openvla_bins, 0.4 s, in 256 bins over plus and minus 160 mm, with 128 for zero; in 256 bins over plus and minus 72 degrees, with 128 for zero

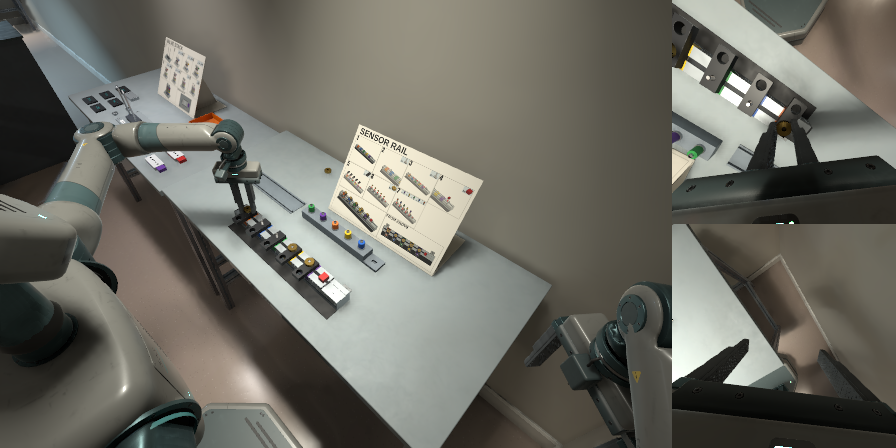R 335 278 520, 1 70 71, 7 71 -70, 128. L -281 -50 1087, 2 70 71, -100 -1 4, 26. Base. Camera 814, -1 -70 -71

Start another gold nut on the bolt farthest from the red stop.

128 128 128 128 128 128 255 128 128 128 129 189 190 0 128 128 128
